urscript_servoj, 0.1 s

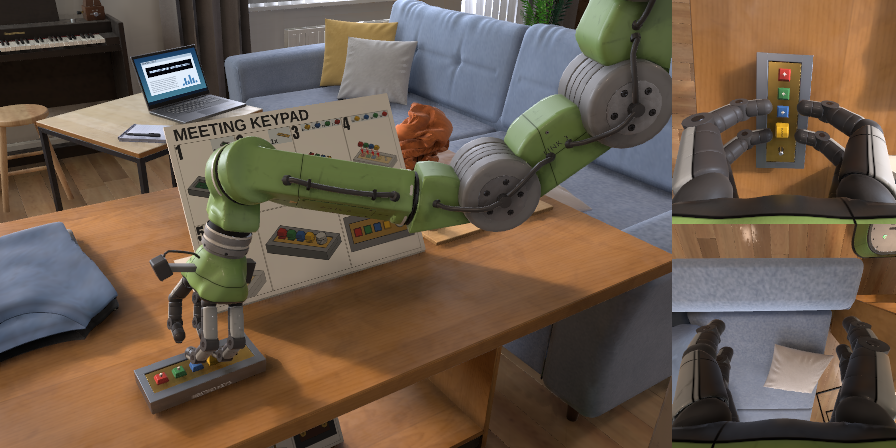R joints 60 66 -11 50 130 134 -20, 387 -734 208, 0 0 -100, 0 100 0, 126, tips 18 -74 147, 18 74 147, -18 74 147, -18 -74 147. L joints 61 -6 44 62 141 99 -90, 289 647 48, 1 34 -94, 100 3 2, 24, tips 18 20 130, 18 -20 130, -18 -20 131, -18 20 131. Torso joints 759. Base. Camera -362 841 574, 75 -48 -46, -53 -85 1
servoj([1.0521, 1.1582, -0.1836, 0.8690, 2.2755, 2.3381, -0.3477]) # right
rq_move(0) # right
set_thumb([0.018, -0.074, 0.147]) # right
set_index([0.018, 0.074, 0.147]) # right
set_middle([-0.018, 0.074, 0.147]) # right
set_ring([-0.018, -0.074, 0.147]) # right
servoj([1.0603, -0.1104, 0.7685, 1.0875, 2.4542, 1.7326, -1.5648]) # left
rq_move(207) # left
set_thumb([0.018, 0.020, 0.130]) # left
set_index([0.018, -0.020, 0.130]) # left
set_middle([-0.018, -0.020, 0.131]) # left
set_ring([-0.018, 0.020, 0.131]) # left
set_torso([0.759])
set_base([0.000, 0.000, 0.0000])

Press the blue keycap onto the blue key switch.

servoj([1.0606, -0.1142, 0.7844, 1.0924, 2.4448, 1.7559, -1.5782]) # left
set_index([0.018, -0.020, 0.131]) # left
set_middle([-0.018, -0.020, 0.130]) # left
set_ring([-0.018, 0.020, 0.130]) # left
set_base([0.000, 0.000, -0.0001])
